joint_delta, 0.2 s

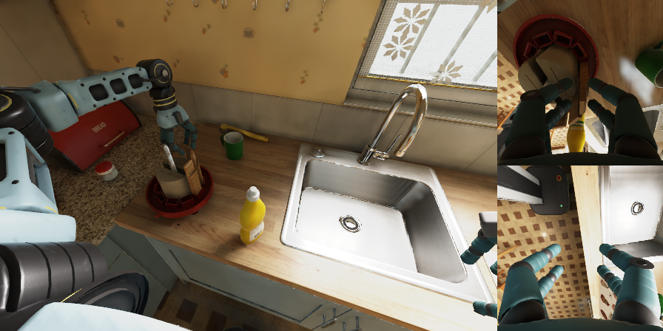R joints 93 69 -68 130 -72 108 -117, 346 -235 1179, 0 1 -100, 100 1 0, 53, tips 19 -35 131, 19 35 131, -19 35 131, -19 -35 131. L joints 117 70 -122 78 -68 88 -10, 474 446 1086, -6 -20 -98, 97 -25 -1, 21, tips 19 19 131, 19 -18 131, -19 -21 131, -19 20 131. Torso joints 792. Base. Head 27 45. Camera 126 37 1495, 63 32 -71, 45 -89 0

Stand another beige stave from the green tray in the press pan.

R500501500500500500500501t500500500i500500500m500500500r500500500 L528504536528509556502509t500506500i500493500m500496500r500505500 B500500500
